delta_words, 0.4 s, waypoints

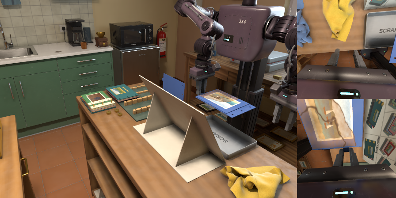R 242 415 945, 4 100 3, -86 5 -51, 16. L 461 406 655, 0 100 0, -35 -1 94, 40. Base. Camera 603, 0 43 90, 100 0 0

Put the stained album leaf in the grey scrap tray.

R left 1 tipaway 0 close 9 L left 1 away 1 B504525494
